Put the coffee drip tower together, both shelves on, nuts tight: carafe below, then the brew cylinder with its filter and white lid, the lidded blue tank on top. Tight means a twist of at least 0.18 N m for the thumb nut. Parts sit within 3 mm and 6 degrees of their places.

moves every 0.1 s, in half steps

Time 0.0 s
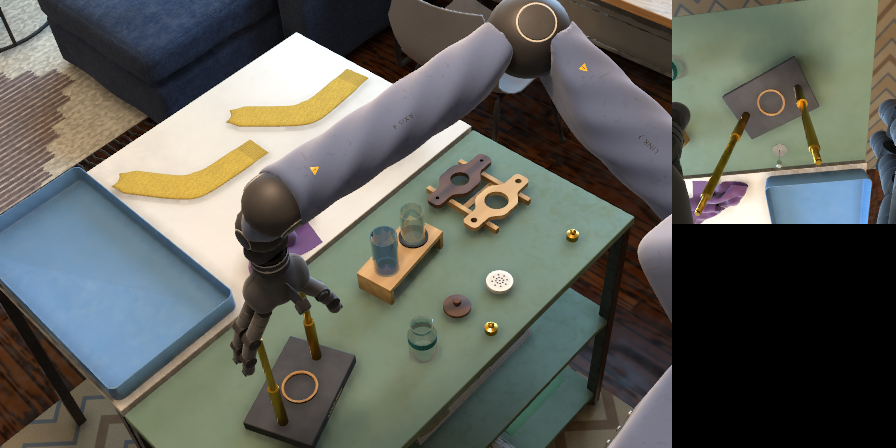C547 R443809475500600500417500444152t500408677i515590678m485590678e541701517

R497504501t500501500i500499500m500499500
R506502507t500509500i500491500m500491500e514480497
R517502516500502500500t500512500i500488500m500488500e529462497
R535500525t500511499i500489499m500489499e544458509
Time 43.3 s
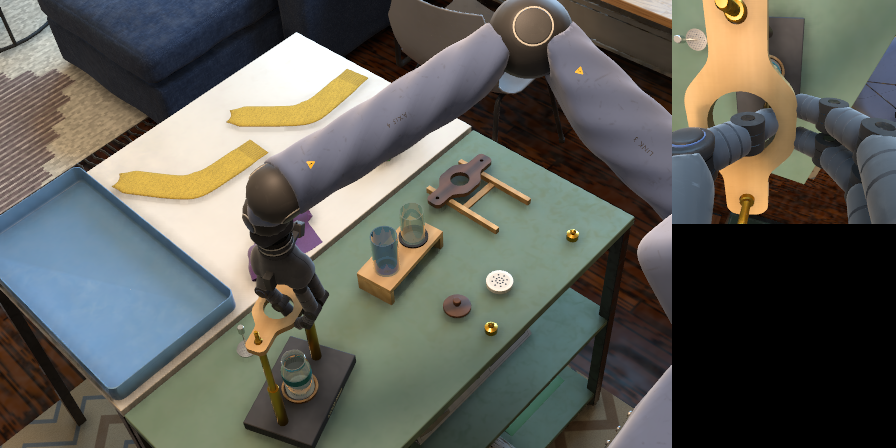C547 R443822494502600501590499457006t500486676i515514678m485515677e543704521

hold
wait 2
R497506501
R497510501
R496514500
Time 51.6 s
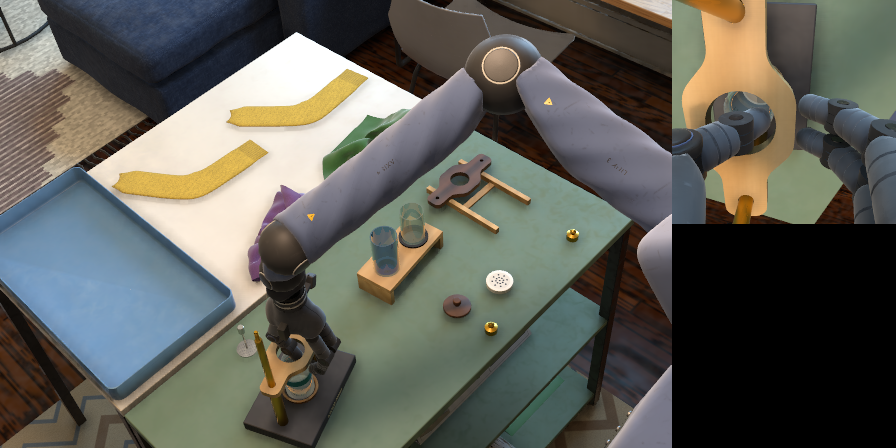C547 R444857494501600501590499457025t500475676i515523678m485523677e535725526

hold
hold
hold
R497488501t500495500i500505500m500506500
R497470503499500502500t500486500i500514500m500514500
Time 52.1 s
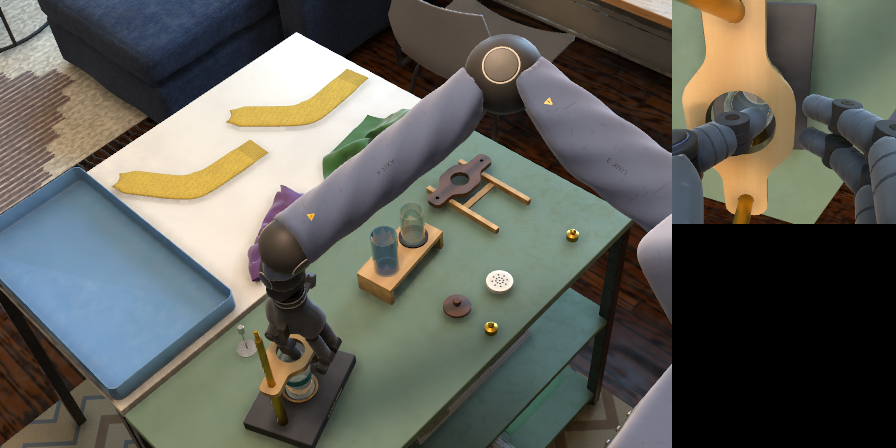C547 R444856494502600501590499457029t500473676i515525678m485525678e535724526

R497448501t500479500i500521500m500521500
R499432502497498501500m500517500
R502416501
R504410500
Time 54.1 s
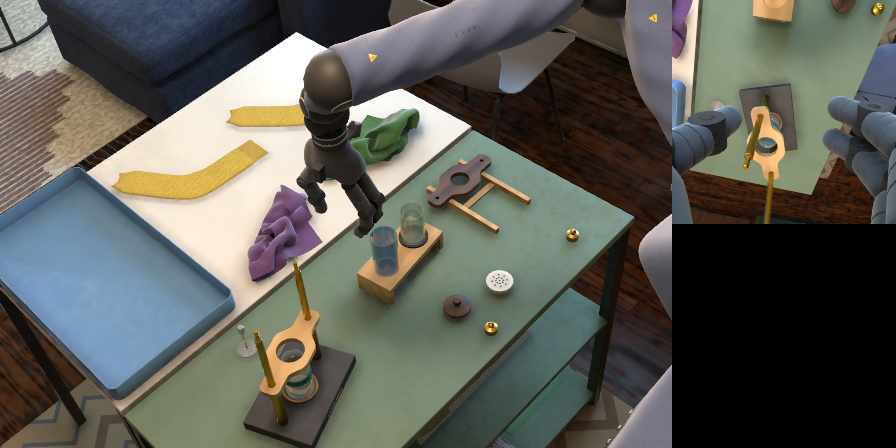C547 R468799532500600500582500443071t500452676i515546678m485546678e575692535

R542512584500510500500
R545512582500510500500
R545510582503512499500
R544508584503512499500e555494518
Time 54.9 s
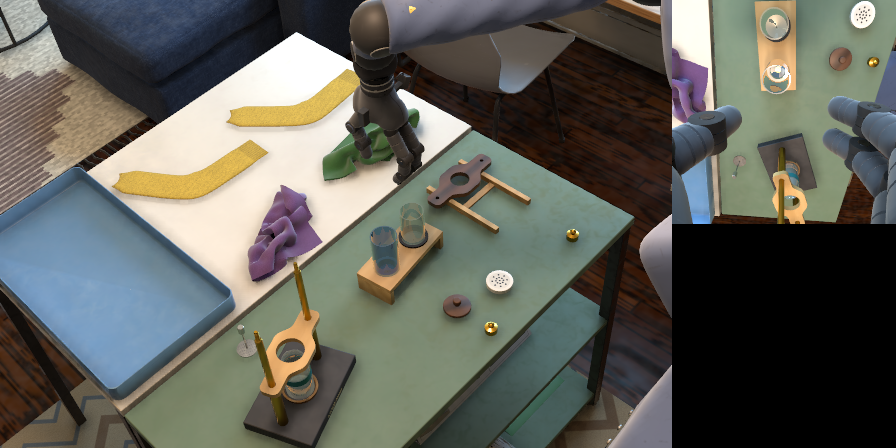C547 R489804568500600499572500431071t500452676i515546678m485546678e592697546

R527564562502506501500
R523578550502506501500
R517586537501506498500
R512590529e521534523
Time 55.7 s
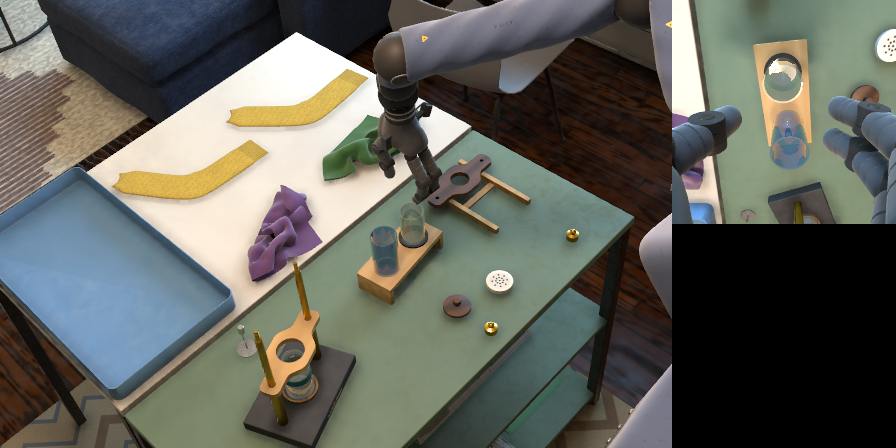C547 R497838584500600500567500426071t500452676i515546678m485546678e594716557

R504554512500502500500
R501538509e522522515
R500522506e525514512
R499510504502500501500
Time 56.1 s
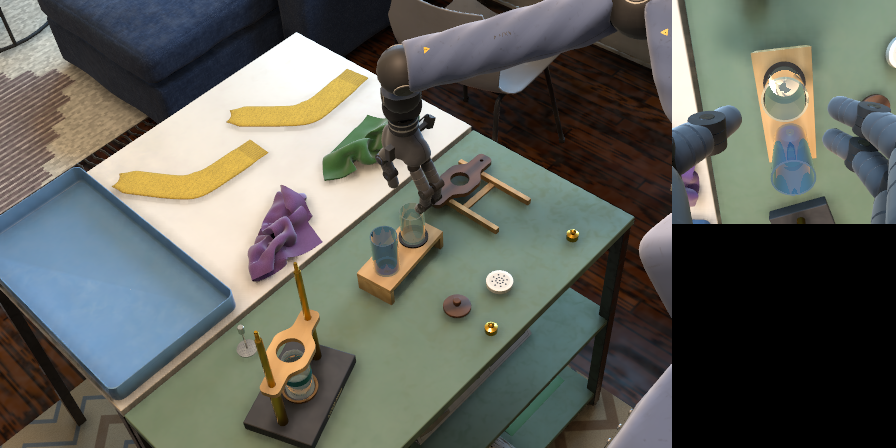C547 R498846586500600499567499425071t500452676i515546678m485546678e595723560

hold
hold
hold
hold
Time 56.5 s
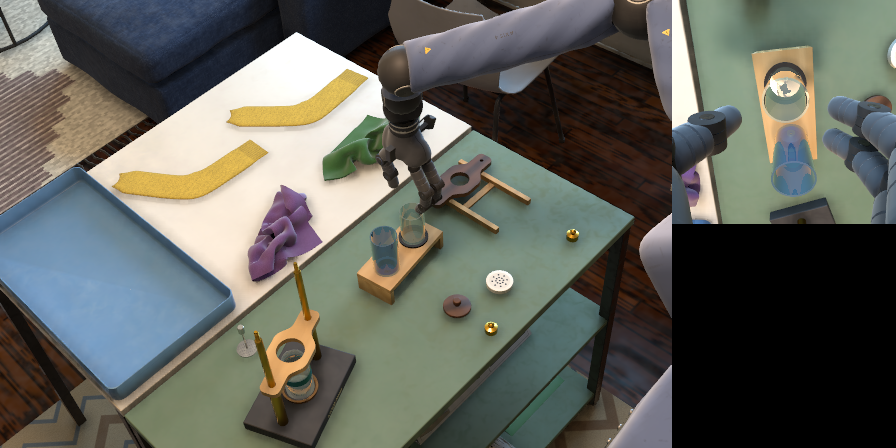C547 R498846586500600500567500425071t500452676i515546678m485546678e595723560

R497512501
R497520501
R498530499
R498538499
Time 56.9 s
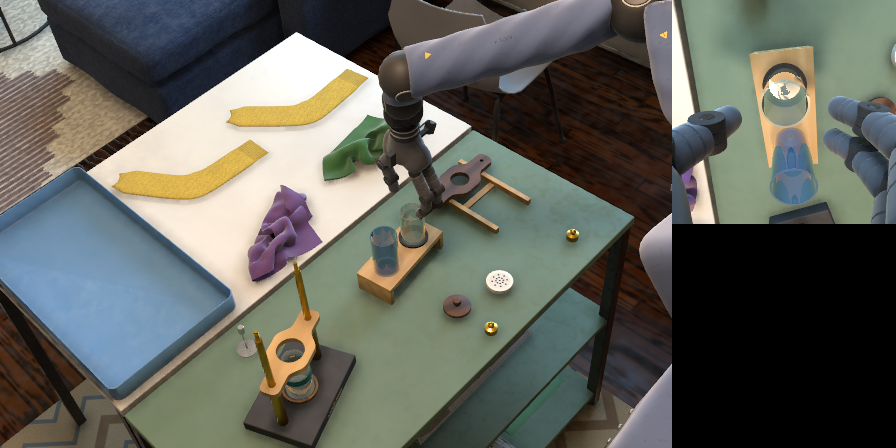C547 R498850586500600500567500425071t500452676i515546678m485546678e595725561

R498546499
R498550499
R498550499
R496548500
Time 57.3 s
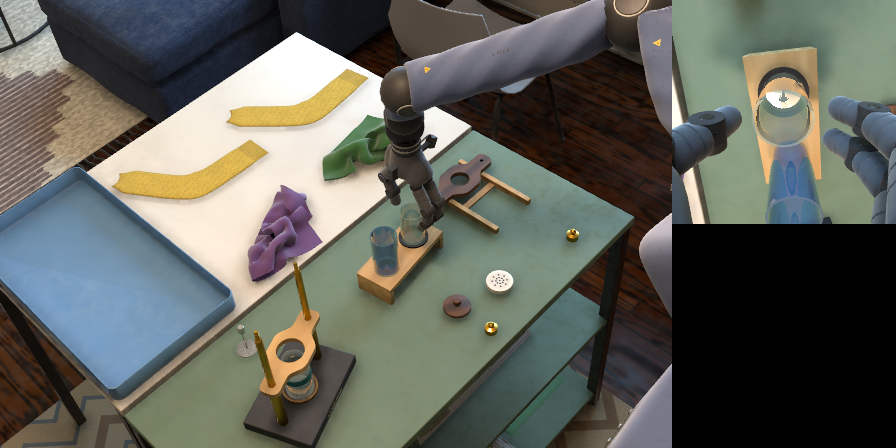C547 R498860586500600500567500425071t500452676i515546678m485546678e594731563

R497544501
R497536501
R500528500
R498522499
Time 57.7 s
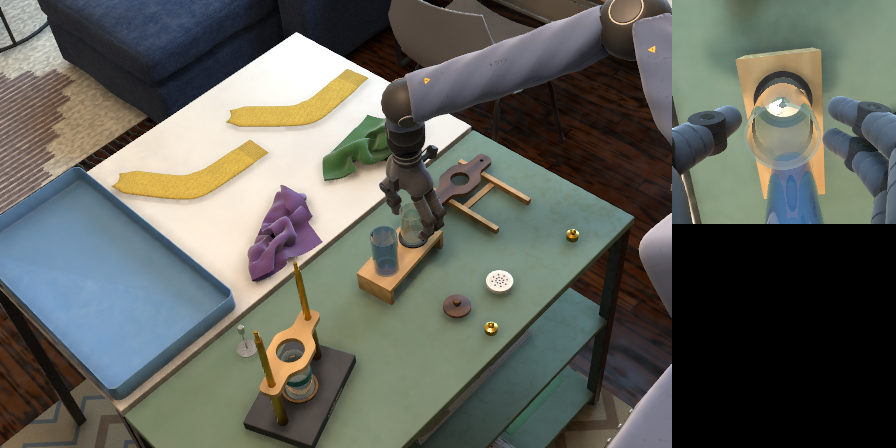C547 R498867586500600500567500425071t500452676i515546678m485546678e593736564

R497512501e511490500
hold
hold
hold
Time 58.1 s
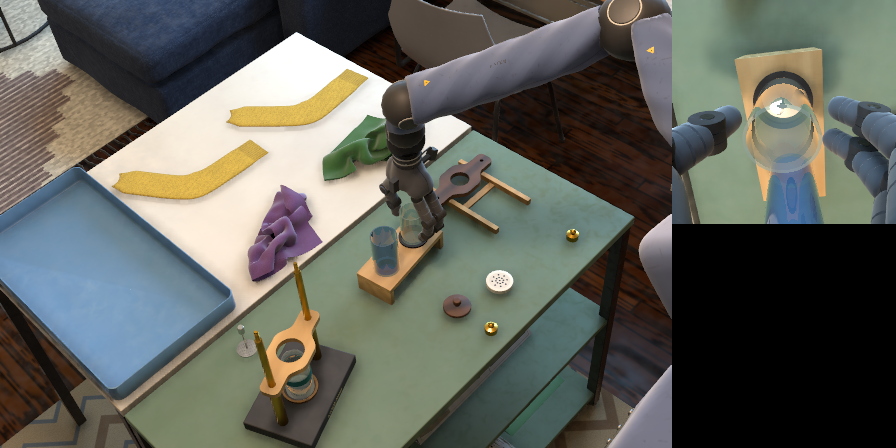C547 R498867586500600500567500425071t500452676i515546678m485546678e592736564

R497504503t500504500i500496500m500496500e517498505
R496504505t500512500i500488500m500488500e519506507
Rt500512500m500488500
Rt500512500i500488500m500488500
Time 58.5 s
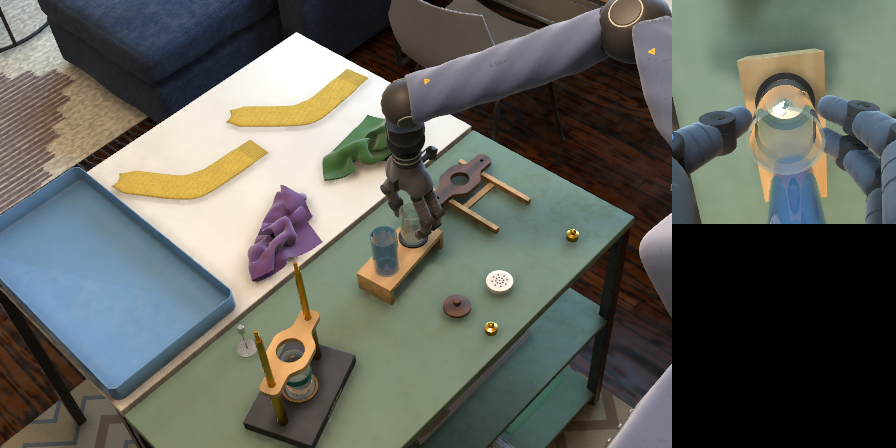C547 R498867586500600500567500425050t500463677i515536678m485536678e593737564

Rt500502500i500499500m500499500
Rt500506499i500496499m500496499
Rt500511497i500493498m500492498
Rt500515495i500489497m500488497
Rt500514496
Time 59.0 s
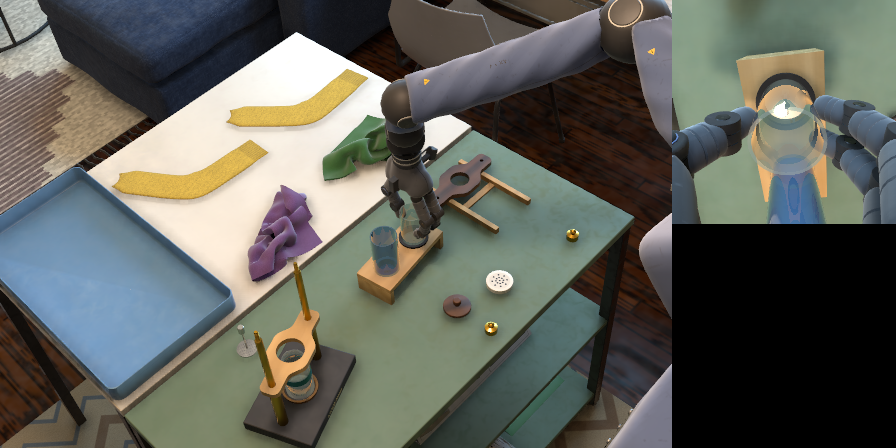C547 R498867586500600500567500425044t500467676i515534677m485534678e593737564

Rt500515496i500487497m500487497
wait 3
R497498501
R497492501
R497486501
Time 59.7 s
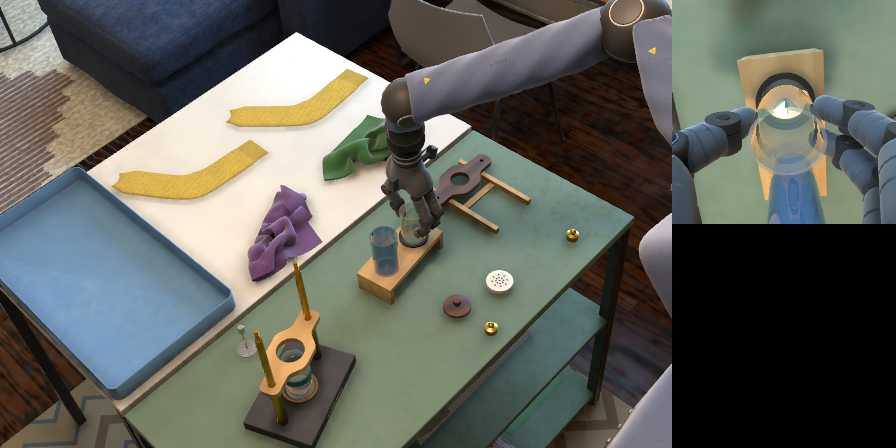C547 R498866586500600500567500425044t500467676i515533677m485533678e593737564

R497482501
R497474501
R497468503
R497466503
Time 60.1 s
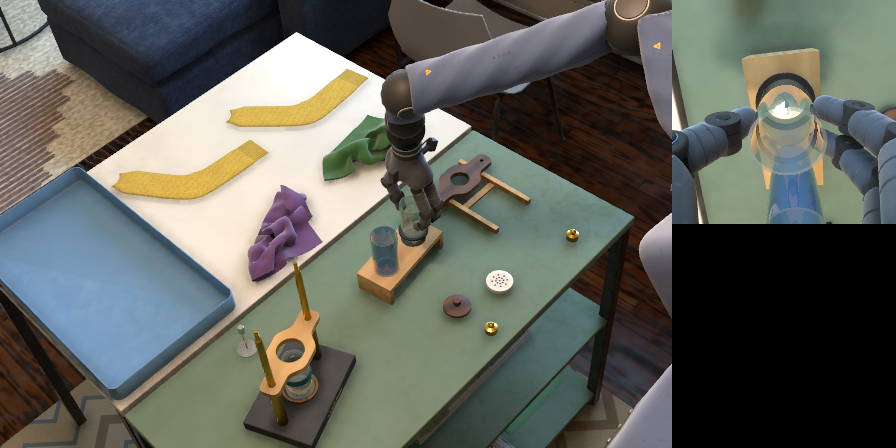C547 R498860586500600500567500425044t500467676i515533677m485533678e594733564

R497462501499502497500
R496448500
R493434501
R497420503e526438484
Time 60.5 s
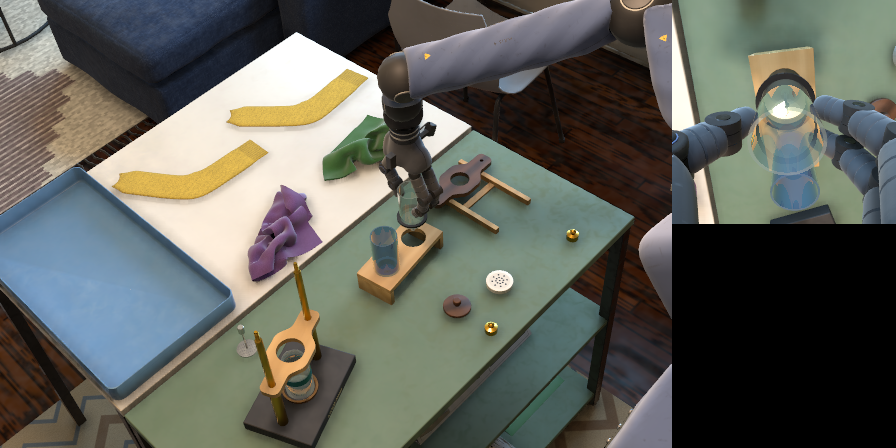C547 R498849587500600500566500425044t500467676i515533677m485533678e595727562

R495412502
R493410497
R489414489
R481420471500498500500
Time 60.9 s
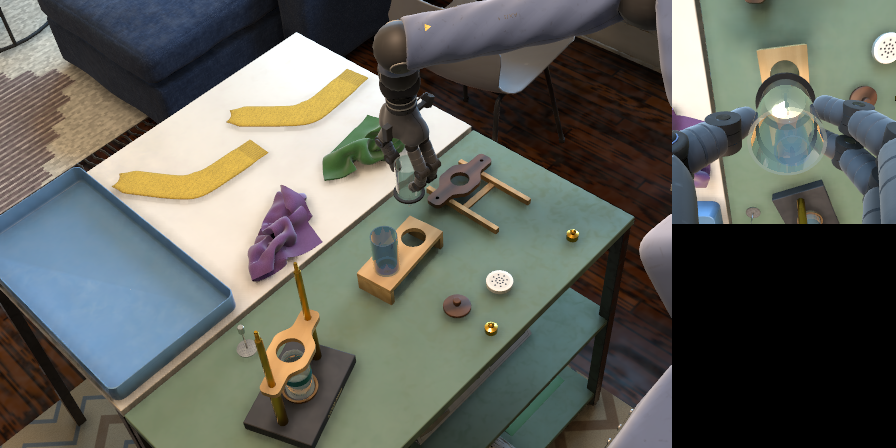C547 R497829586500600500566500425044t500467676i515533677m485533678e597716558

R473430450500496500500
R467450433499494497500e499452476
R460468422499494497500e492460477
R458484416498494499500e490470481
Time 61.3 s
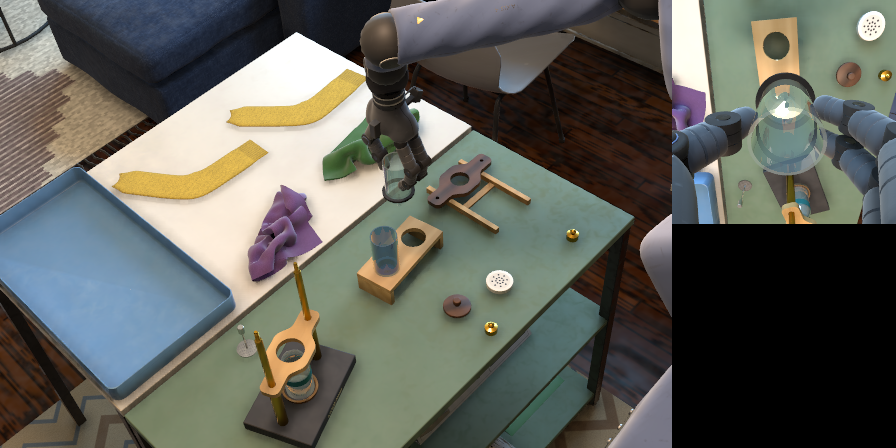C547 R491817572500600500569500427044t500467676i515533677m485533678e593708553

R460488417500496500500
R460488417500496500500
R461486415498494499500e484474481
R461488415498494499500e482452465
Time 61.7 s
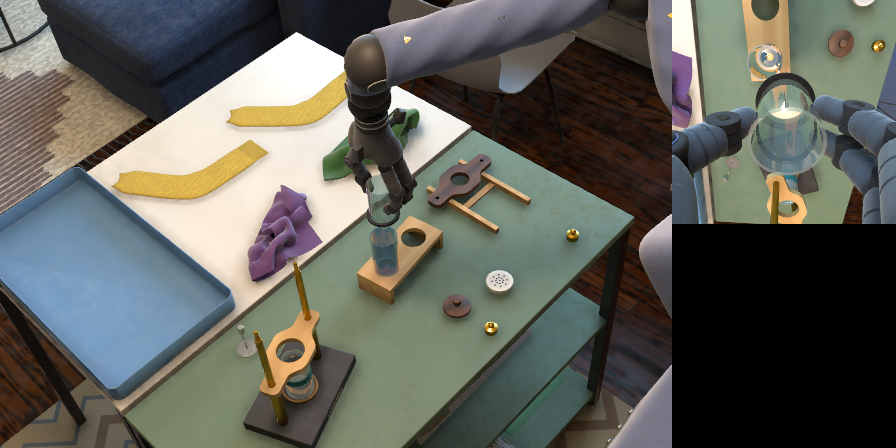C547 R483814553500600500571500430044t500467676i515533677m485533678e587704549

R460490417498494499500e479450461
R460488417498494499500e480466470
R458486416498494499500e478478474
R458486416498494499500e476478473
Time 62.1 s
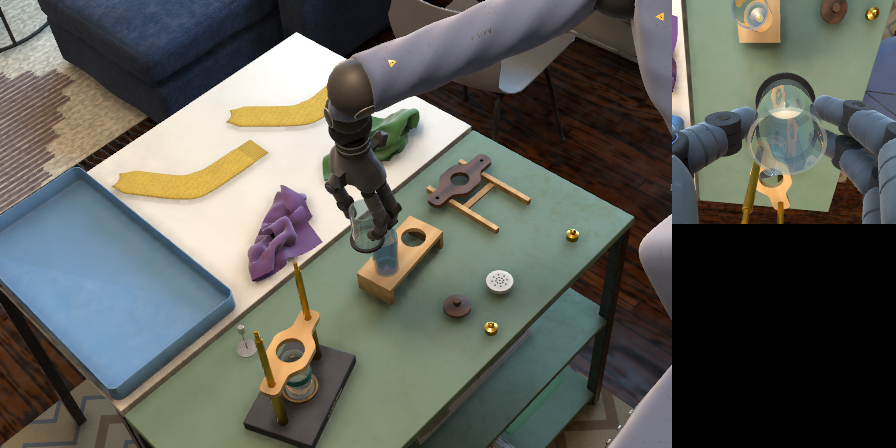C547 R475810535500600500575500433044t500467676i515533677m485533678e579698541

R458486416500496500500e474478473
R457484414500496500500e471478469
R456488416498494499500e470480468
R455490418498494499500e468482468
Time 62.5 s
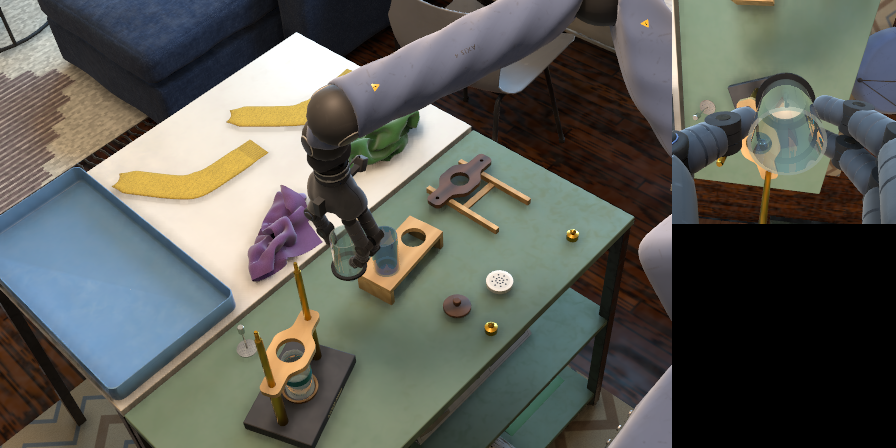C547 R466807516501600500577500436044t500467676i515533677m485533678e569695535

R452494421498494499500e462486465
R442498429e454490460
R429500441499496502500
R417508460
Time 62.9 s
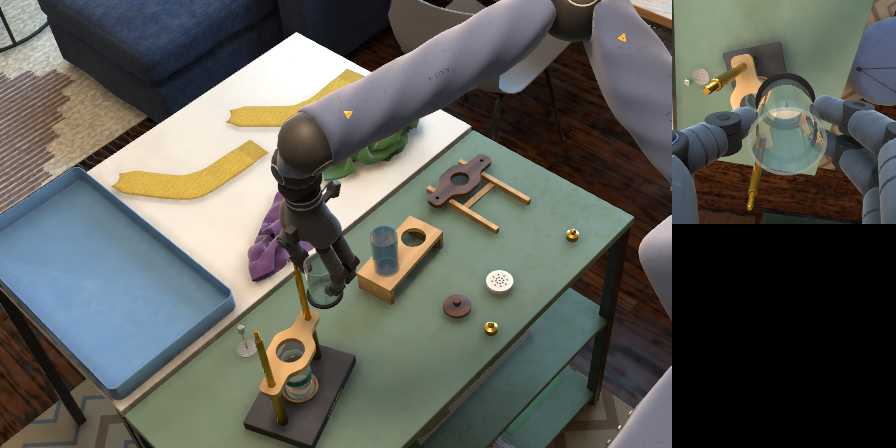C547 R454805500500600500579500439044t500467676i515533677m485533678e557695526

R410520483500498500500
R415540498
R428558503
R459566505
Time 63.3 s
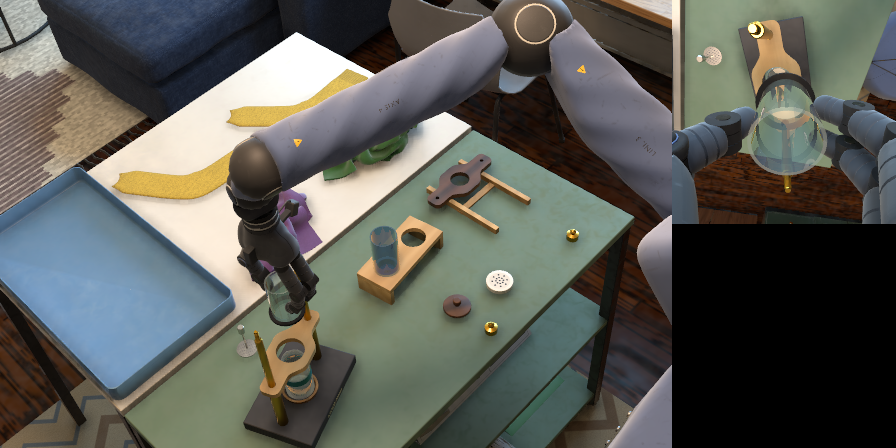C547 R437812498501600500580499440044t500467676i515533677m485533678e541702517

R485564505
R499552504
R501538503e507504509
R499522502
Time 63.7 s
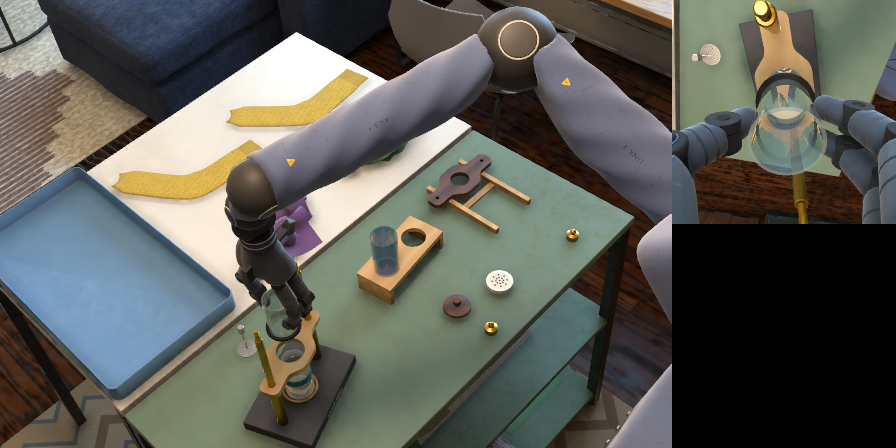C547 R436823498501600500580500440044t500467676i515533677m485533678e538708519

hold
hold
hold
hold
R497508501
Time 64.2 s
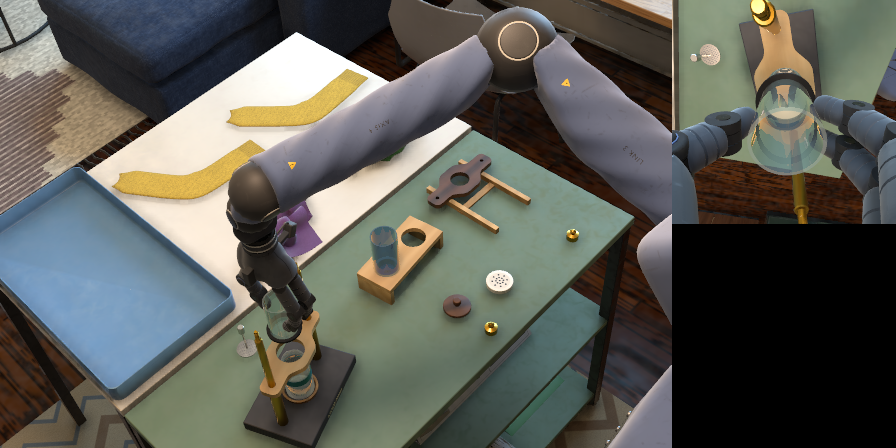C547 R436824498500600500580500440044t500467676i515533677m485533678e538709519

R497512501
R497514501
R497512501
R497512501
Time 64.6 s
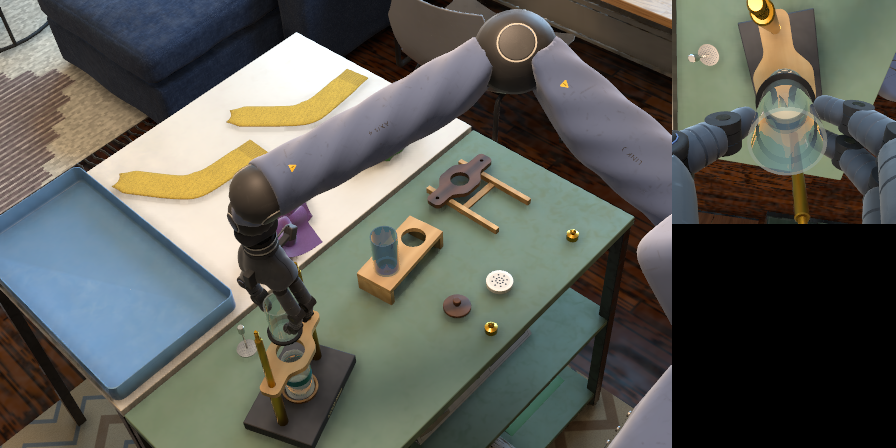C547 R436826498500600500580500440044t500467676i515533677m485533678e538710520

R497514501
R497514501
R497514501
R497514501
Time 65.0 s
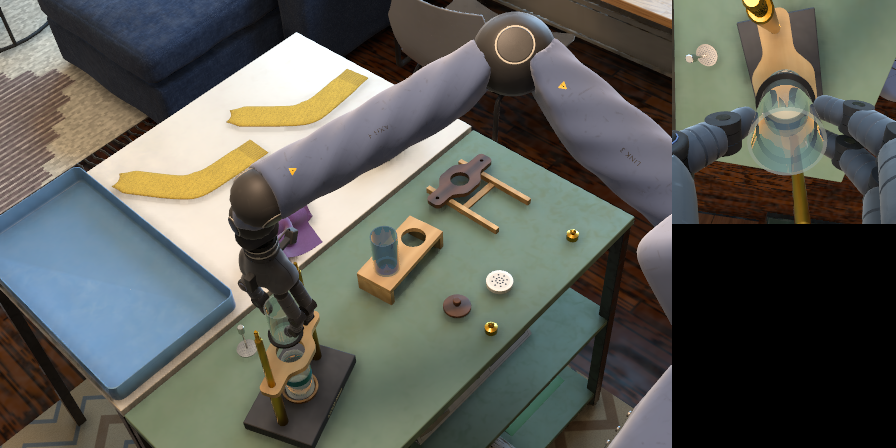C547 R436828498500600500580500440044t500467676i515533677m485533678e537711520

R497516501
R497516501
R499514502
R499514502
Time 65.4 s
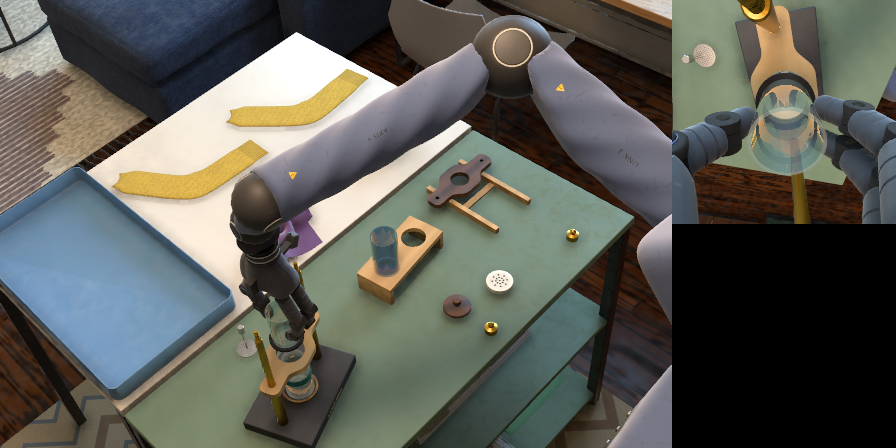C547 R436831498500600500580500440044t500467676i515533677m485533678e537713521

R497514503
R497514503
R497512501
R499514502
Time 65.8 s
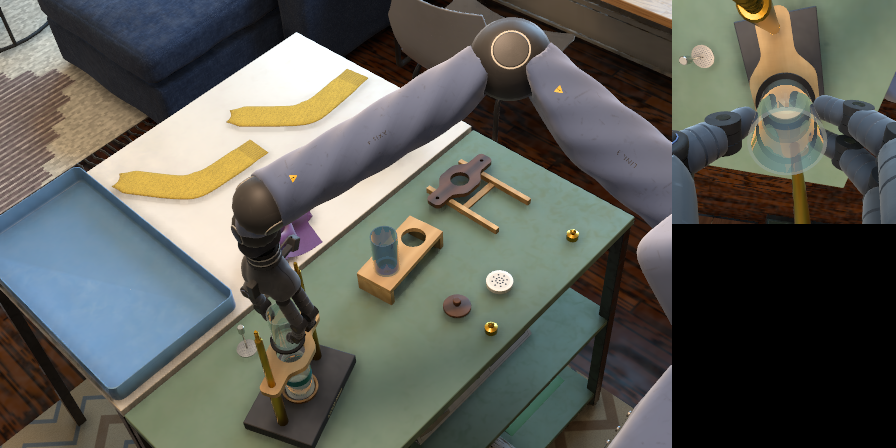C547 R436833498500600500580500440044t500467676i515533677m485533678e537714521

R497514501
R497514501
R497514501
R497516501
